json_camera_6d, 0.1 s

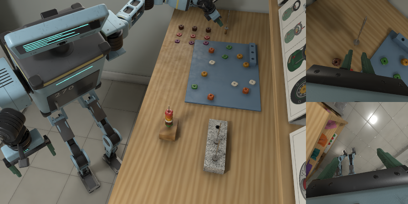R -385 198 925, 4 65 76, -78 50 -38, 110. L 388 -462 1642, 58 39 71, 30 72 -63, 26. Base. Camera 1055, -4 -65 -76
{"right": {"position": [-0.385, 0.198, 0.925], "rotation": [0.624, 0.573, -0.531, -0.780, 0.496, -0.382], "gripper": 0.110}, "left": {"position": [0.388, -0.462, 1.642], "rotation": [0.758, -0.579, -0.300, 0.297, 0.716, -0.632], "gripper": 0.026}, "base": [0.000, 0.000, 0.000]}

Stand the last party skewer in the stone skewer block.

{"right": {"position": [-0.385, 0.198, 0.925], "rotation": [0.624, 0.573, -0.531, -0.780, 0.496, -0.382], "gripper": 0.110}, "left": {"position": [0.399, -0.467, 1.652], "rotation": [0.756, -0.581, -0.301, 0.300, 0.717, -0.629], "gripper": 0.026}, "base": [0.000, 0.000, 0.000]}
